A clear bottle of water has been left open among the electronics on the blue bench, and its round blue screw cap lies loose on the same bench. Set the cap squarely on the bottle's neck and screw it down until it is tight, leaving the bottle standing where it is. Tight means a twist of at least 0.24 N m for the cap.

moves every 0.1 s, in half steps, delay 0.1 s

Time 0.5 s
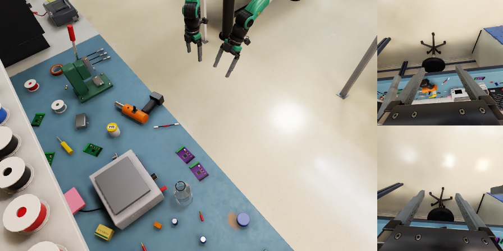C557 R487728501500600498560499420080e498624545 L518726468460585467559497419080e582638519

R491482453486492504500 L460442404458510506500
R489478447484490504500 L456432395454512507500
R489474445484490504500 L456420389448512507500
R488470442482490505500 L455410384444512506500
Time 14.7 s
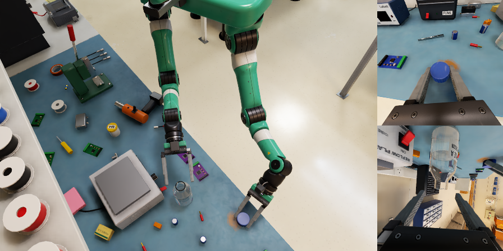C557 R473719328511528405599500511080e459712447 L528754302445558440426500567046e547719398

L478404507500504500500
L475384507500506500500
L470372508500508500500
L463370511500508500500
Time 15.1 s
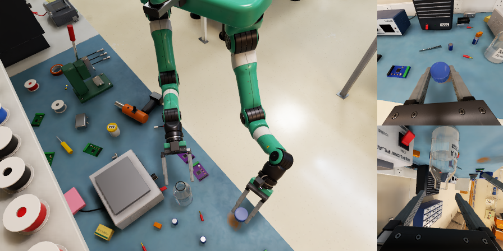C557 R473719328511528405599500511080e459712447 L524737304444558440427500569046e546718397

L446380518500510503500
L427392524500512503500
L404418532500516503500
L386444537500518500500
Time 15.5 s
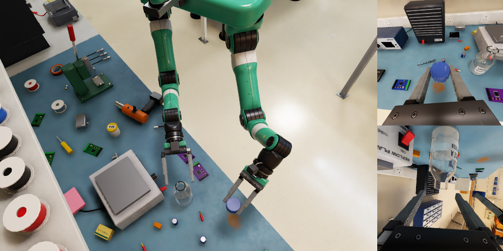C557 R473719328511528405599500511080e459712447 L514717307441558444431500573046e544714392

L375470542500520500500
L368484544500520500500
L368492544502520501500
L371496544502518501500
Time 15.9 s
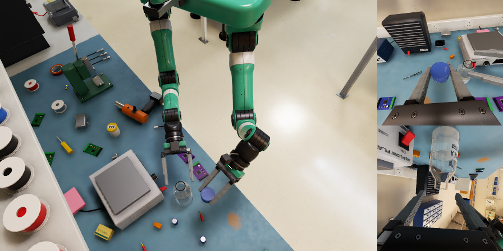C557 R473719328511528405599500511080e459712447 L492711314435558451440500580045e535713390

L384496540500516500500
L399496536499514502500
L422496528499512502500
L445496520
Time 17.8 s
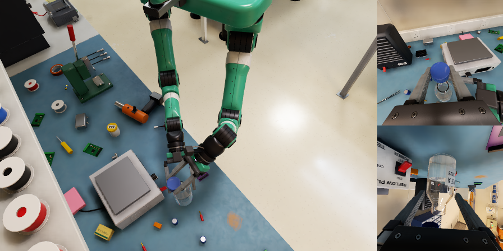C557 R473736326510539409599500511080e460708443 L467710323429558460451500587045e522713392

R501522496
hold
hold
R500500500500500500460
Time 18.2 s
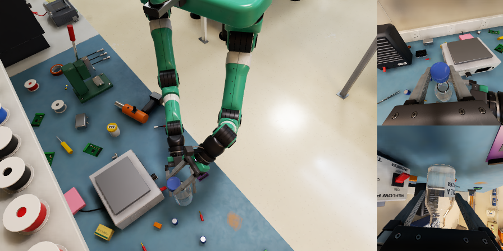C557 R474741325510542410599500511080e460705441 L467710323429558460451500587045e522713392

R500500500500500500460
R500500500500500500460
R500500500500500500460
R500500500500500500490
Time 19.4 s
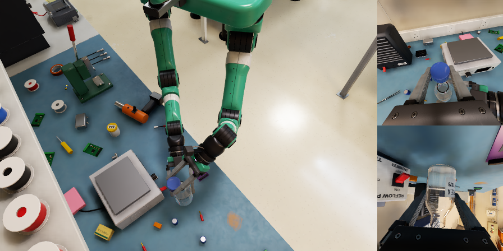C557 R474741325510542410599500511069e460705441 L467710323429558460451500587045e522713391

L514542512512500479500
L512536511511500481500
L511528508509500484500
L510524507505500489500
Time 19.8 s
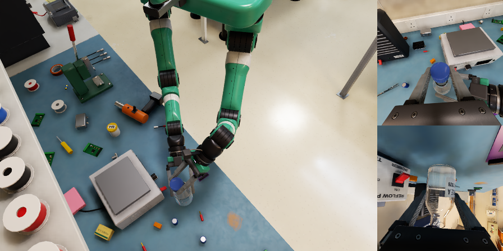C557 R474741325510542410599500511069e460705441 L469716325436567464451500587045e521713391

L507520505503500492500
L503518502502498497500
L504512501501490498500
L506508502500482500500
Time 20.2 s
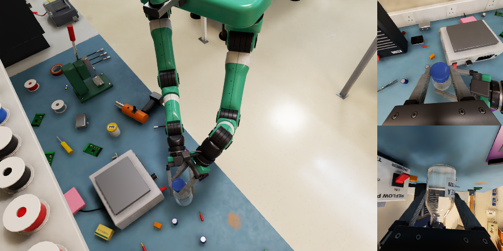C557 R474741325510542410599500511069e460705441 L470720325439571465450500587045e521713392

L508504503500476500500
L506504502499476502500
L504504501495474507500
L503506500488474514500
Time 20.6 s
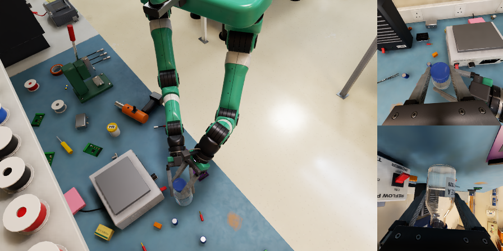C557 R474741325510542410599500511069e460705441 L471721326444570456439500579045e520715395

L503506500485474518500
L501506498482476519500
L501508498485484514500
L501514498
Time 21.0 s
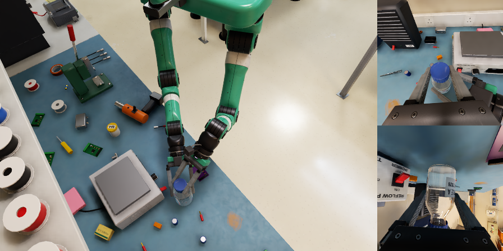C557 R474741325510542410599500511069e460705441 L471722325445560442427500569045e521722404

L501518498
L500516500
L500512500
hold
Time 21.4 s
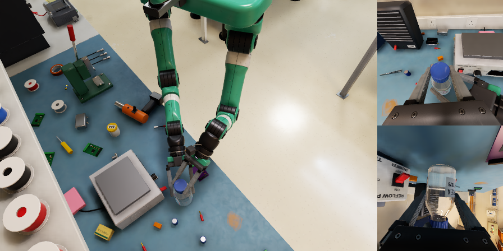C557 R474741325510542410599500511069e460705441 L472723325445557439426500567045e522724407

hold
L499510502501516498506
L498508503501532498500
L498508503501548498500
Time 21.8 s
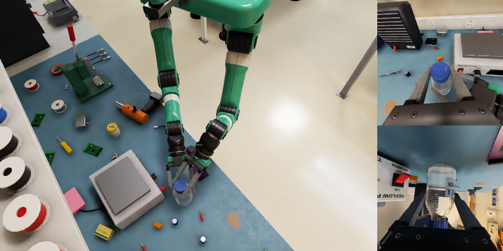C557 R474741325510542410599500511069e460705441 L471723325442557442429500571045e522725407

L497508505501556498500
L497508505501564498500
R502500501500500500500 L497508508500568497500
L497508508500568497500
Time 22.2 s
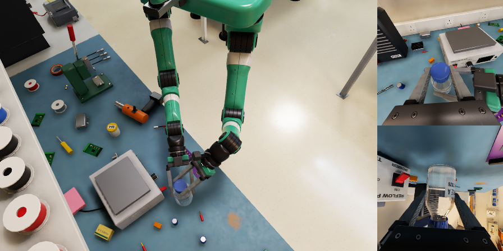C557 R473741325510542410599500511069e460705441 L471724326425557465458500591046e526720399

L499510509500568497500
L500510507500566497500
L500510507500564497500
R500500503 L500508507500558497500
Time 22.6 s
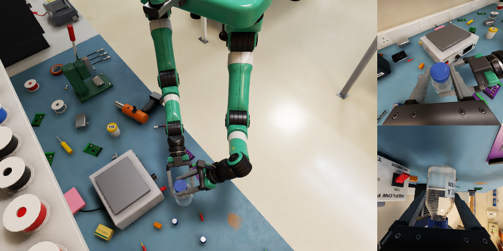C557 R473741325510543410599500511069e460705441 L471724327418557502502500600046e528704383

L501508506500548497515
L501508506500532497513
L500506503500512497500
L499502502498488499500
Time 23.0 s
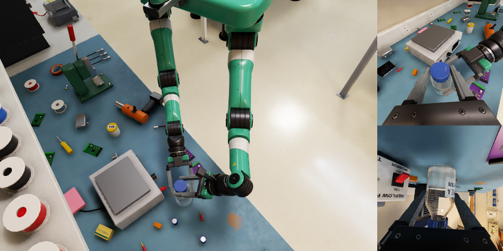C557 R474741325510542410599500511069e460705441 L471724328420557520524499597057e527691375

L500494497498468499500
L500494497498454499500
L501496496500440500500
L500498493500426500500
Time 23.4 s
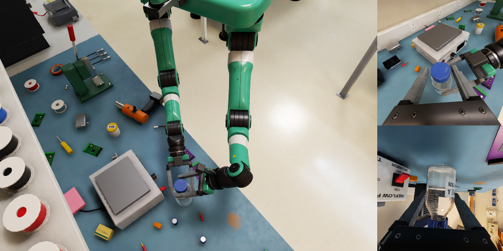C557 R474741325510542410599500511069e460705441 L471724327419558504506500600059e528701380

L502500494502412501500
L502500494499404502500
L503498495499406502500
L503496495499414502484
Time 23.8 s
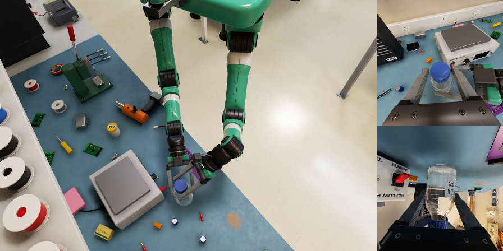C557 R474741325510542410599500511069e460705441 L471724326428558463454500589059e527718396

L505496496499436502500
hold
hold
L501500498500498500500
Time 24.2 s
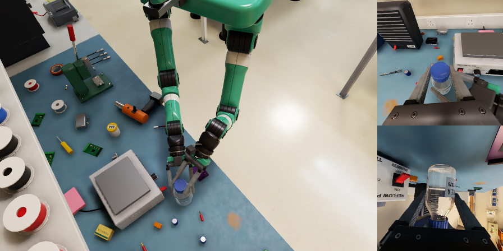C557 R474741325510542410599500511069e460705441 L472723326445558440426500568045e522724407

hold
L500502500500500500496
L500504500500510500500
L499506502500524500500
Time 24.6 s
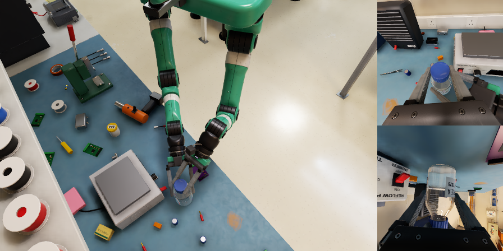C557 R474741325510542410599500511069e460705441 L472723326445558440426500567045e522724407

L498506503500542500500
L498508503500554500500
L497506505500562500500
L497506505500566500500
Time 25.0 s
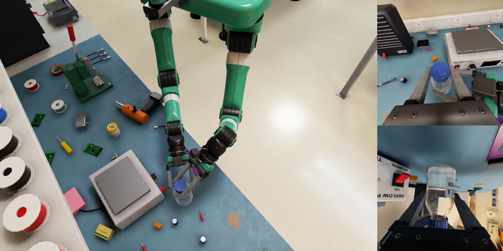C557 R474741325510543410599500511069e460705441 L471723326431557455446500584045e525722403

L498508506501568498500
L498508506501568498500
L498508506500566497500
L500508507500564497500
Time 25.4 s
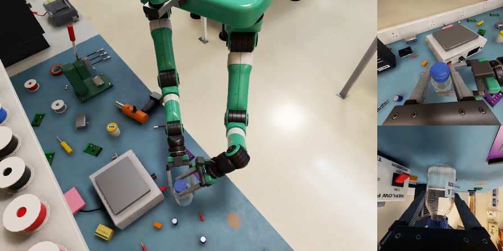C557 R474741325510543410599500511069e460705441 L471723327419557487484500599045e528713391

L501508506498560499500
L501508506498554499500
L501508506500538497500
L502506504500520497500
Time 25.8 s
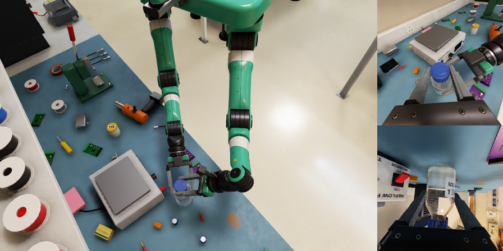C557 R474741325510543410599500511069e460705441 L471723327419556516519500598045e528697378

L500506503
hold
hold
L500506503500500497514
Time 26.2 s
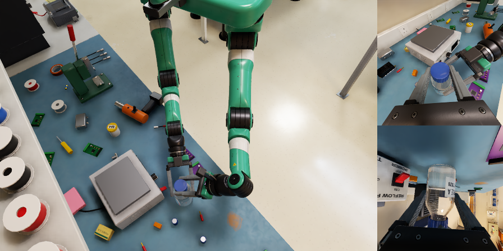C557 R474741325510543410599500511069e460705441 L471724328420557520524500597045e528690374

L502504501500498497513
L500504500500484497500
L498498496500468500500
L498498496500454500500
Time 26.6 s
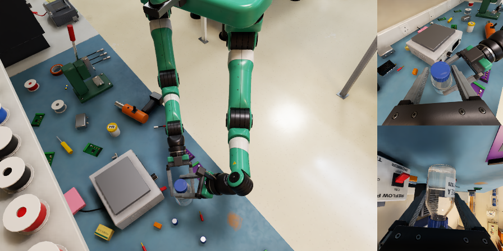C557 R474741325510543410599500511069e460705441 L471724327420558516520500598058e528692375

L500498497500440500500
L501498496500426500500
L501500496499414502500
L502500494499406502500
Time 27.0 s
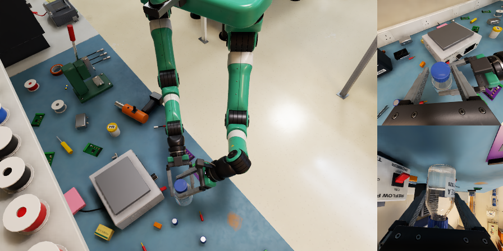C557 R474741325510542410599500511069e460705441 L471724327420559485482500598058e528710387

L502500494499406502500
L502498494499414502484
L503496495499436502500
L502498497499464502500
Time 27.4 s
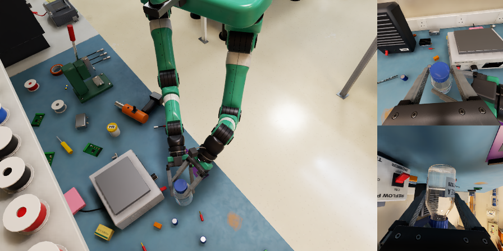C557 R474741325510542410599500511069e460705441 L471724326442558443430500571051e523724406

hold
hold
hold
L500502500500502500496
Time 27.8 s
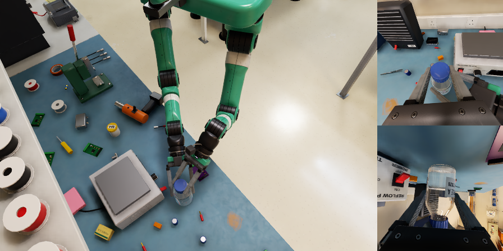C557 R474741325510542410599500511069e460705441 L472724326445558439426500567046e522725408

L500502500500510500500
L499504502500526500500
L498506503500542500500
L498506503500554500500
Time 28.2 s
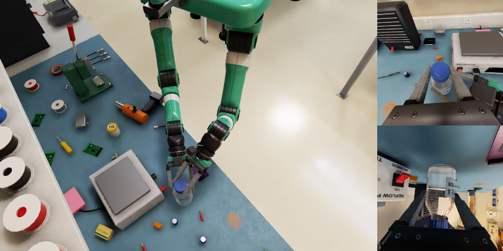C557 R474741325510543410599500511069e460705441 L472724326440557445432500574046e523724407

L498506503500560500500
L498506506501564498500
L498506506501566498500
L498508506501568498500
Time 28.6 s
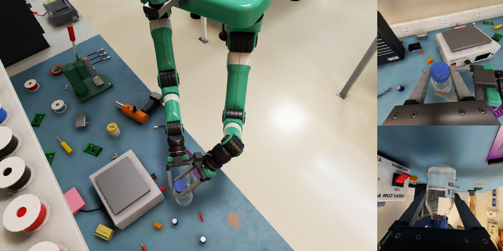C557 R474741325510543410599500511069e460705441 L471724326424557470463500593046e527719398

L500508507501568498500
L501508506500566497500
L501508506500560497500
L501508506500552497500
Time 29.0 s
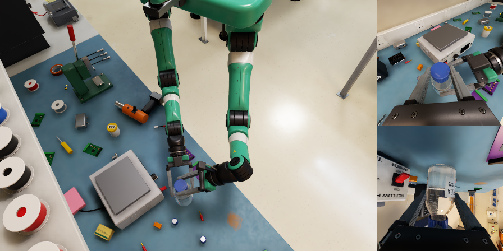C557 R474741325510543410599500511069e460705441 L471724327418557503504500600046e529706384

L501506506500538497500
hold
hold
hold
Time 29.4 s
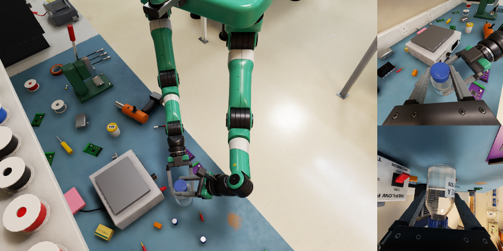C557 R474741325510543410599500511069e460705441 L471724328420557520525500597046e528690374

L502506501500500497514
L502504501501500498513
L500502500500498500500
L498498499500484500500
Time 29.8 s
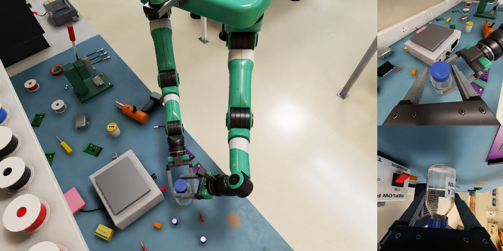C557 R474741325510542410599500511069e460705441 L471724328421557520525500597059e527690374

L498498496498468499500
L498498499500454500500
L498498496500440500500
L499500494500426500500
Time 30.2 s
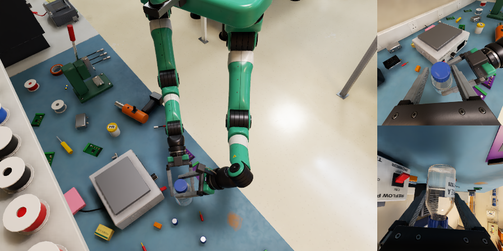C557 R474741325510542410599500511069e460705441 L471724327419558504505500600059e528701380

L499500494500412500500
L502500494499404502500
L505498493500406503500
L505498493499414502484
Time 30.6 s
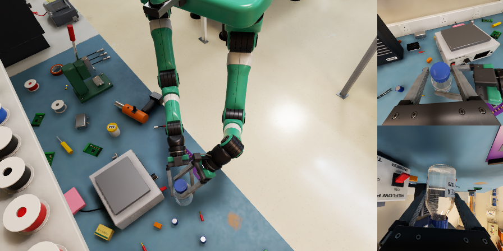C557 R474741325510542410599500511069e460705441 L471724326428558463454500589059e527718396

L503498495499436502500
hold
hold
hold
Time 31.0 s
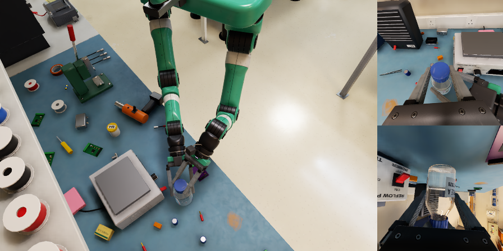C557 R474741325510542410599500511069e460705441 L472724326445558440426500568046e522725407

hold
L500500500500500500496
L500502500500510500500
L499504502500524500500
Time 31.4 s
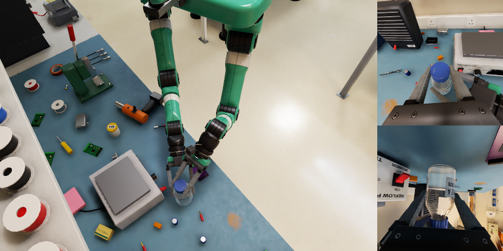C557 R474741325510543410599500511069e460705441 L472724325445558440426500568046e522725408

L499506502500542500500
L498506503500552500500
L497506505500560500500
L498506506500564500500
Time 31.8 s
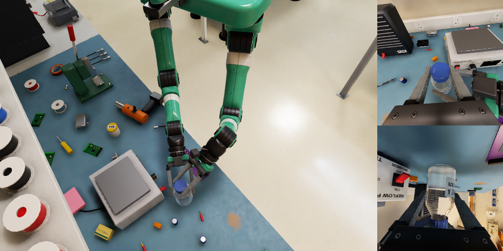C557 R474741325510543410599500511069e460705441 L471724326431557455445500584046e525722403

L498506506501568498500
L498506506500570497500
L500506507500568497500
L501508506500564497500
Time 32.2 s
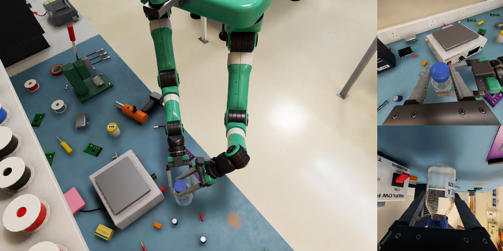C557 R474741325510543410599500511069e460705441 L471724327419557487484500599046e528714391

L501506506500558497500
L501506506500552497500
L501506506498538499500
L502506504498522499500
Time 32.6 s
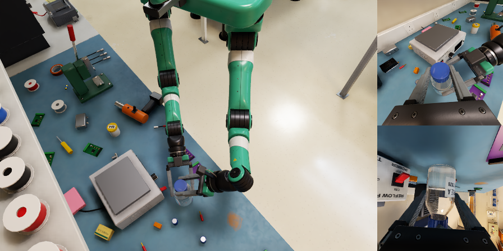C557 R474741325510543410599500511069e460705441 L471724328419557516519500598046e528697378

hold
hold
hold
L502504501501500498514
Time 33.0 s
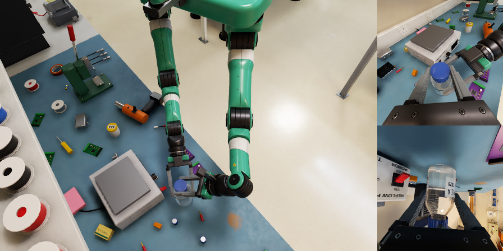C557 R474741325510543410599500511069e460705441 L471724328420557520525500597046e527690374

L500504500500496497513
L501502498500484497500
L498498499498468499500
L498498499500456500500
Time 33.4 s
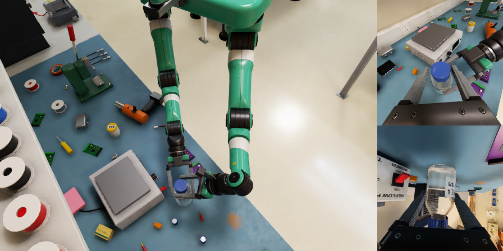C557 R474741325510542410599500511069e460705441 L471724327420558516520500598059e528692375

L498500496500440500500
L499500494502426501500
L499500494500412503500
L502500494499404502500
